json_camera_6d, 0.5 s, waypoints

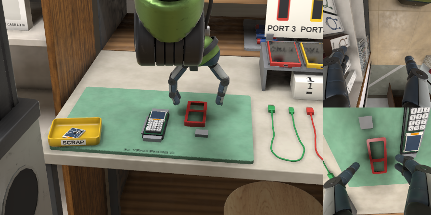R 84 -23 1129, 1 88 47, -99 -6 13, 81, tips 0 -50 146, 12 48 147, -12 49 147. L -705 -62 1154, 1 88 47, -21 46 -86, 126, tips 0 75 145, 12 -74 147, -12 -74 147. Camera 570, -1 -88 -47
{"right": {"position": [0.084, -0.023, 1.129], "rotation": [-0.138, 0.468, -0.873, -0.990, -0.060, 0.125], "gripper": 0.081, "thumb": [0.000, -0.050, 0.146], "index": [0.012, 0.048, 0.147], "middle": [-0.012, 0.049, 0.147]}, "left": {"position": [-0.705, -0.062, 1.154], "rotation": [0.977, 0.094, -0.192, -0.214, 0.461, -0.861], "gripper": 0.126, "thumb": [0.000, 0.075, 0.145], "index": [0.012, -0.074, 0.147], "middle": [-0.012, -0.074, 0.147]}}

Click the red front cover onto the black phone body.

{"right": {"position": [0.082, -0.013, 1.134], "rotation": [-0.133, 0.467, -0.874, -0.991, -0.056, 0.120], "gripper": 0.056, "thumb": [0.000, -0.039, 0.146], "index": [0.012, 0.039, 0.147], "middle": [-0.012, 0.039, 0.147]}, "left": {"position": [-0.705, -0.062, 1.154], "rotation": [0.977, 0.094, -0.192, -0.214, 0.462, -0.861], "gripper": 0.126, "thumb": [0.000, 0.075, 0.145], "index": [0.012, -0.074, 0.147], "middle": [-0.012, -0.074, 0.147]}}
